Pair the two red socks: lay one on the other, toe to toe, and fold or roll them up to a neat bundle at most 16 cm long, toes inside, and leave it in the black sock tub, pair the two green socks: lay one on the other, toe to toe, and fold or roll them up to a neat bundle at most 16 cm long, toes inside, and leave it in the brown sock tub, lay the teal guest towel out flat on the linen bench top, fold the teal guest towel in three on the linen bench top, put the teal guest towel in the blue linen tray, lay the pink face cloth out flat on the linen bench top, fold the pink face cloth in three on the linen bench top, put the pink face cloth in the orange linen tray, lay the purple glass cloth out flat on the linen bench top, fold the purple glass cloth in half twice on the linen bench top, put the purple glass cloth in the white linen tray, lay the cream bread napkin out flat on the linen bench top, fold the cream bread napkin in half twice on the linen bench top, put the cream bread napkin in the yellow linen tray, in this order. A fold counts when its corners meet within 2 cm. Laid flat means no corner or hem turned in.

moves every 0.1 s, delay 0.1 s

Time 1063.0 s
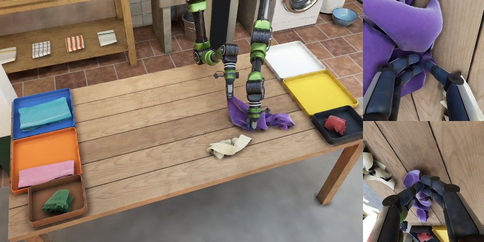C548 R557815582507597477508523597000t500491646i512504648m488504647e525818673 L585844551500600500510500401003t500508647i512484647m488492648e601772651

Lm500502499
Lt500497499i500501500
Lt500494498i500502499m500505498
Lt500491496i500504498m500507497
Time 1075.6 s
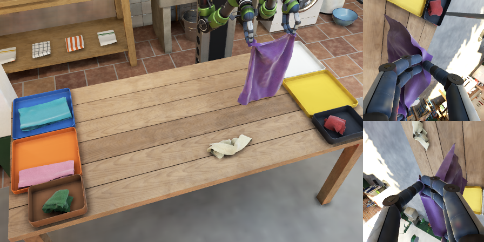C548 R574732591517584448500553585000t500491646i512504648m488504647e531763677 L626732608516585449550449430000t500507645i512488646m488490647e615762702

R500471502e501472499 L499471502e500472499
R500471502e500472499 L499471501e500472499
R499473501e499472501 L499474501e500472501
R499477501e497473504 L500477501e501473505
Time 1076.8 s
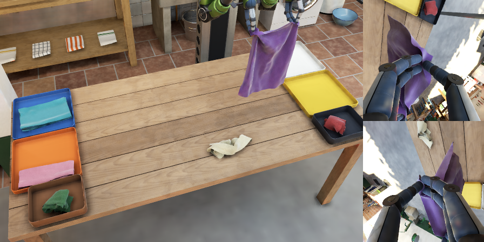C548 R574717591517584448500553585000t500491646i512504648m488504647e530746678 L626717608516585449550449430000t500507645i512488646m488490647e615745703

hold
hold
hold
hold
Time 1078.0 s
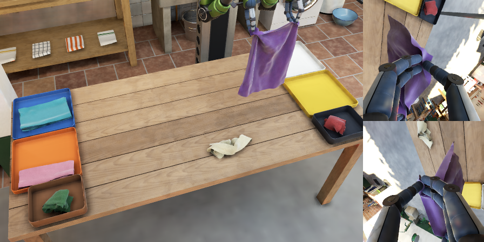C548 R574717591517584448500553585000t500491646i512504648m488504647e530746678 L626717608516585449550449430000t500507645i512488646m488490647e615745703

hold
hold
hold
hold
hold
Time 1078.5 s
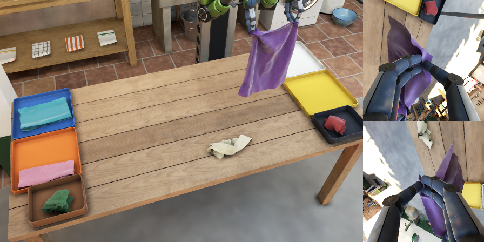C548 R574717591517584448500553585000t500491646i512504648m488504647e530746678 L626717608516585449550449430000t500507645i512488646m488490647e615745703

hold
hold
hold
hold
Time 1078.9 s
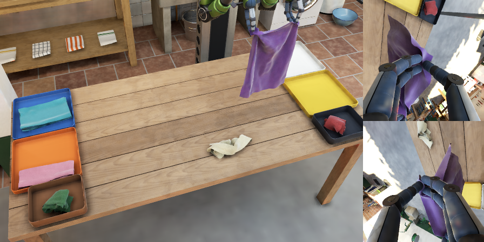C548 R574717591517584448500553585000t500491646i512504648m488504647e530746678 L626717608516585449550449430000t500507645i512488646m488490647e615745703

hold
hold
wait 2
B498499500
B493495500
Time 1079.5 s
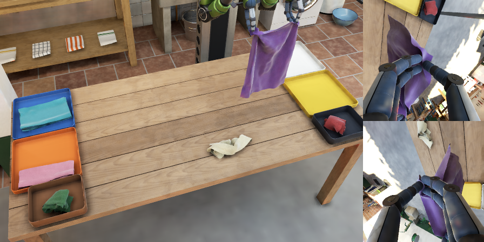C548 R574717591517584448500553585000t500491646i512504648m488504647e530746678 L626717608516585449550449430000t500507645i512488646m488490647e615745703

B486490500
B480486500
B473482500
B467478501
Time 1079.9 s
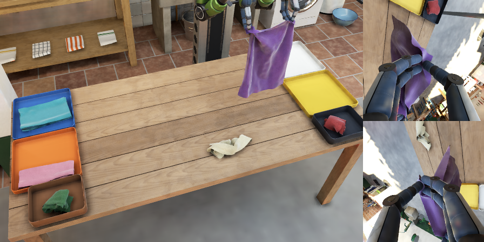C548 R568717596517584448500553585000t500491646i512504648m488504647e525746683 L621718613516585449550449430000t500507645i512488646m488490647e609746708

B462475501
B458472500
B454469500
B450466501
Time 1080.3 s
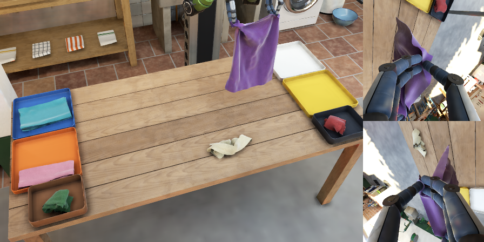C548 R551717610517584448500553585000t500491646i512504648m488504647e510746695 L604717626516585449550449430000t500507645i512488646m488490647e594745720

B447464501
B445462500
B443461500
B442460501
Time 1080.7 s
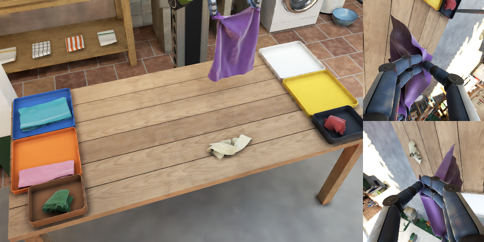C548 R529717627517584448500553585000t500491646i512504648m488504647e488746712 L581717644516585449550449430000t500507645i512488646m488490647e572745737

B442461501
B442461501
B444462500
B446464500
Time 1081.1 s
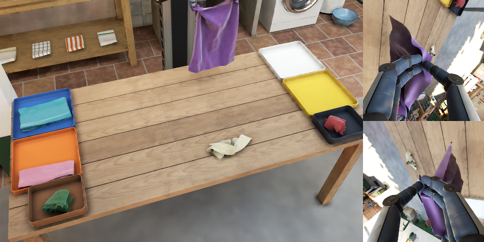C548 R504717646517584448500553585000t500491646i512504648m488504647e464746731 L557717663517585450550449430000t500507645i512488646m488490647e548745756

B449466501
B452468501
B457470500
B461474500
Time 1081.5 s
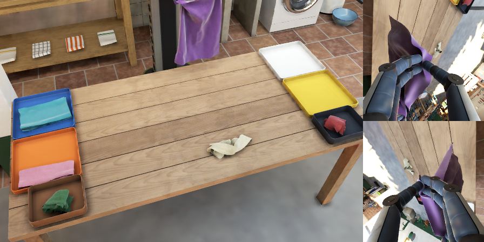C548 R484717663517584448500553585000t500491646i512504648m488504647e442746748 L536717680517585449550449430000t500507645i512488646m488490647e527745773

B466477501
L502500500 B472481501
B479485500
R502500500500500501500 B485490500
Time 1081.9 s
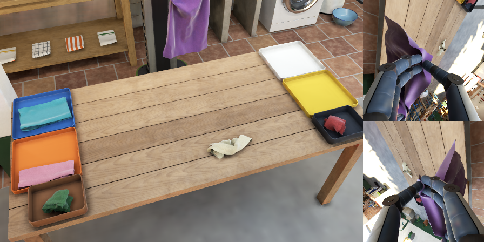C548 R470717673518584448499553585000t500491646i512504648m488504647e428746759 L523717691517585449550448430000t500507645i512488646m488490647e512745785

B491494500
hold
hold
hold
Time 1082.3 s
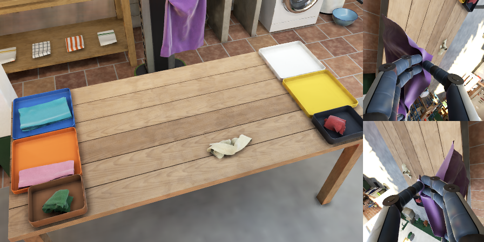C548 R467717676517584448499553585000t500491646i512504648m488504647e423746762 L520717693517585450550449430000t500507645i512488646m488490647e508745788

hold
hold
hold
hold
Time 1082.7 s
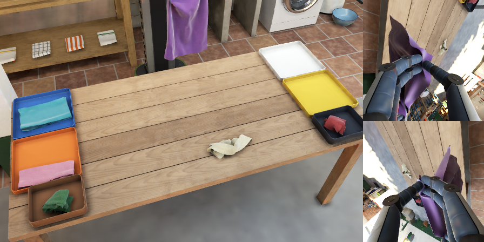C548 R468717675517584448499553585000t500491646i512504648m488504647e424746762 L521717692517585450550449430000t500507645i512488646m488490647e508745788

hold
hold
hold
hold
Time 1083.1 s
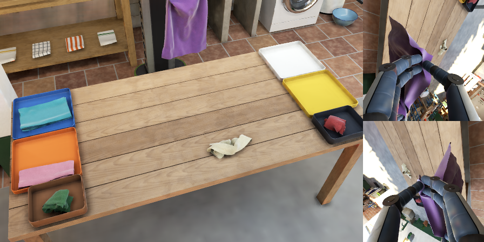C548 R468717675517584448499553585000t500491646i512504648m488504647e424746762 L520717693517585450550449430000t500507645i512488646m488490647e508745788

hold
hold
hold
hold
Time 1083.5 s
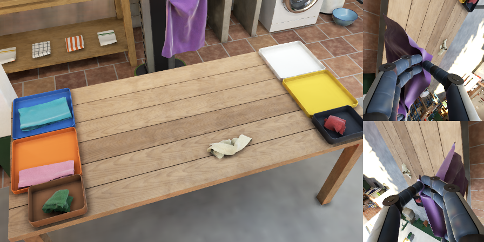C548 R468717675517584448499553585000t500491646i512504648m488504647e424746762 L520717693517585450550449430000t500507645i512488646m488490647e508745788

hold
hold
hold
hold
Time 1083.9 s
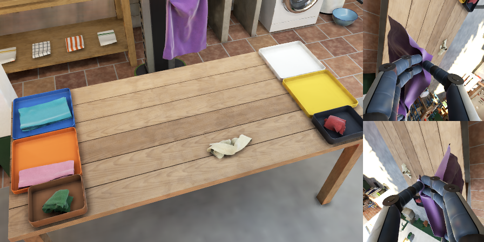C548 R468717675517584448499553585000t500491646i512504648m488504647e424746762 L520717692517585450550449430000t500507645i512488646m488490647e508745788

hold
hold
hold
hold
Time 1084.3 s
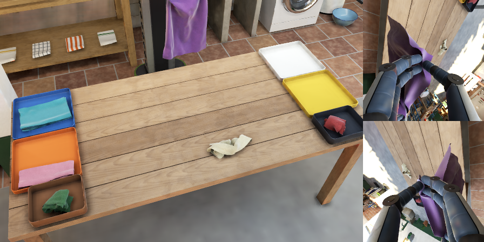C548 R468717675517584448499553585000t500491646i512504648m488504647e424746762 L520717693517585450550449430000t500507645i512488646m488490647e508745788

hold
hold
hold
hold
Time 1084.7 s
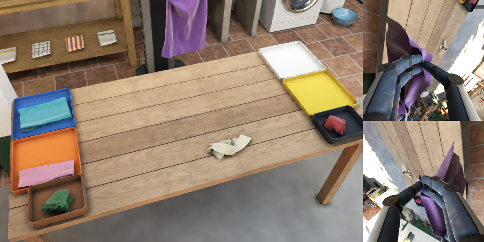C548 R468717675517584448499553585000t500491646i512504648m488504647e424746762 L520717693517585450550449430000t500507645i512488646m488490647e508745788

hold
hold
hold
hold
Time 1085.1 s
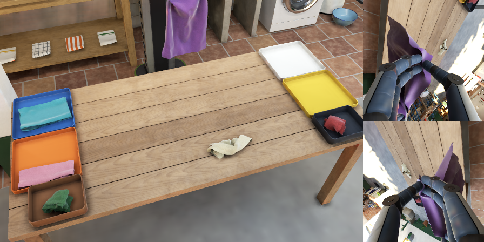C548 R468717675517584448499553585000t500491646i512504648m488504647e424746762 L520717693517585450550449430000t500507645i512488646m488490647e508745788

hold
hold
hold
hold
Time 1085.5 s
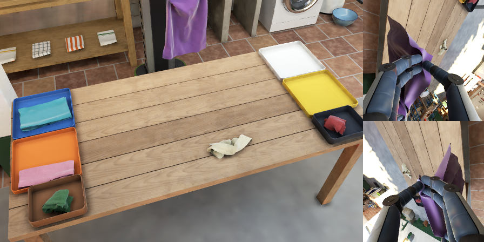C548 R468717675517584448499553585000t500491646i512504648m488504647e424746762 L520717693517585450550449430000t500507645i512488646m488490647e508745788

hold
hold
hold
hold
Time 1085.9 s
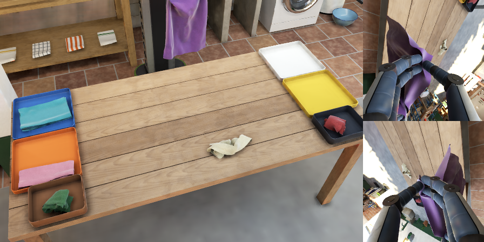C548 R468717675517584448499553585000t500491646i512504648m488504647e424746762 L520717693517585450550449430000t500507645i512488646m488490647e508745788

hold
hold
hold
hold
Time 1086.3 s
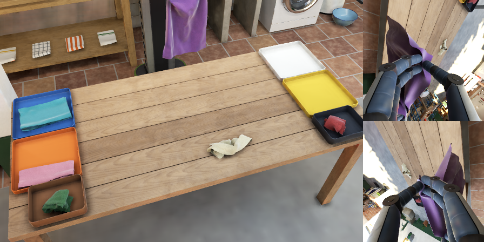C548 R468717675517584448499553585000t500491646i512504648m488504647e424746762 L520717693517585450550449430000t500507645i512488646m488490647e508745788

hold
hold
hold
hold
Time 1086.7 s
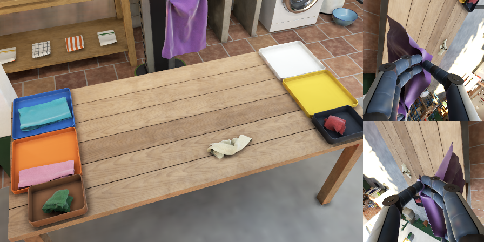C548 R468717675517584448499553585000t500491646i512504648m488504647e424746762 L520717693517585450550449430000t500507645i512488646m488490647e508745788

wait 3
R498500509499500500500 L499500509499500500500
R496502517498500499500 L498502518498500499500
R494507528497500499500 L497506528497500499500
R492511536496500498500 L495510536496500499500
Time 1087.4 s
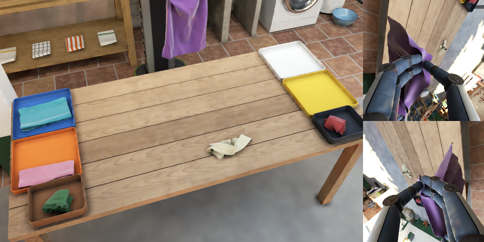C548 R467718677517583448499553585000t500491646i512504648m488504647e423747764 L520718694517584449550448431000t500507645i512488646m488490647e508746790

R490517539496500499500 L494517538496500499500
R490522537 L493522537
R491528532500500500500 L493529532500500500500
R492533526502500500500 L494533527503500501500
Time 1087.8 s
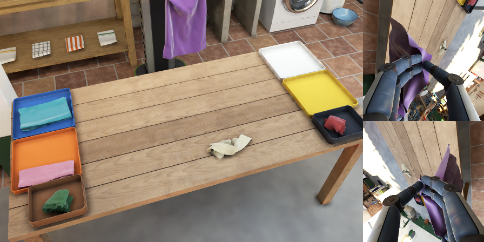C548 R464722688518581444500557582000t500491646i512504648m488504647e413750776 L518722705518582445549445433000t500507645i512488646m488490647e509750805

R493538519504500501500 L495537520504500501500
R495541514505500501500 L496540515505500501500
R496542509505500502500 L497542510505500501500
R498542506505500502500 L498543507505500502500
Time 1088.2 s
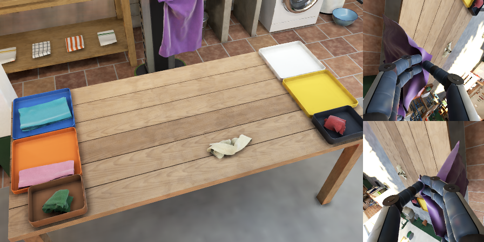C548 R462734695518583447500554584000t500491646i512504648m488504647e403750787 L517734712517584448550447431000t500507645i512488646m488490647e511750819

R499543503505500502500 L499543504505500502500
R500543502505500501500 L499543502505500502500
R499544502505500501500 L500543501505500502500
R499544502505500501500 L500544500505500501500
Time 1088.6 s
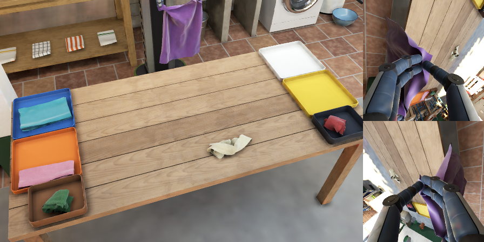C548 R462748696516586452498549587000t500491646i512504648m488504647e398750791 L516748714515587453551452428000t500507645i512488646m488490647e513750826

R499544501505500502500 L500544500505500501500
R500544500505500502500 L500544500504500501500
R501544498504500502500 L501543498504500502500
R501543494504499501500 L502543495
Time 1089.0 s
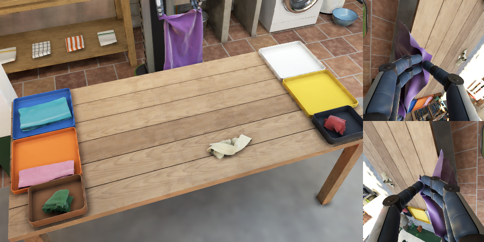C548 R462762696514589457498544590000t500491646i512504648m488504647e396749794 L516762713514590458552457426000t500507645i512488646m488490647e513750830

R502541490503499501500 L504542491503500501500
R503540486503499501500 L506540487503500501500
R504537485503500501500 L506537485503500501500
R504533484502500501500 L506533485503500501500
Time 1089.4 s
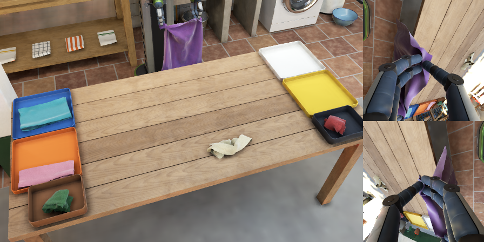C548 R463776693513591460496540591000t500491646i512504648m488504647e397749794 L517776711513591462552461424000t500507645i512488646m488490647e513750829

R503526486502500501500 L505526487
R502520489 L504519490
R501512494 L503512495501500500500
hold
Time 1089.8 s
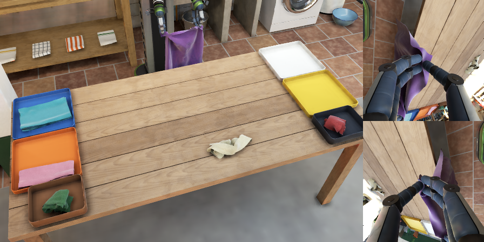C548 R464786688512592463496538592000t500491646i512504648m488504647e400750791 L519786706512593464553463423000t500507645i512488646m488490647e512750825

hold
hold
hold
hold
